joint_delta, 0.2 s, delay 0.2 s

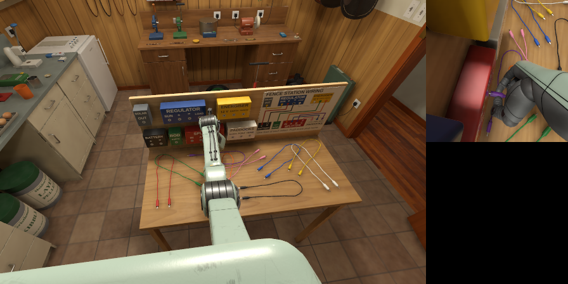R joints -89 46 47 -8 -77 111, 99 762 96, -44 44 -78, 83 -14 -54, 0, tips 20 43 127, 25 68 130, 8 54 76, -13 52 67. Torso joints 755. Base. Head 83 48. Camera 39 76 874, 8 66 -74, 99 -12 0

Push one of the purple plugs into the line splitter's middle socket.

R500518464500518500501t504515493i503484491m500499501r500499500 B500500500
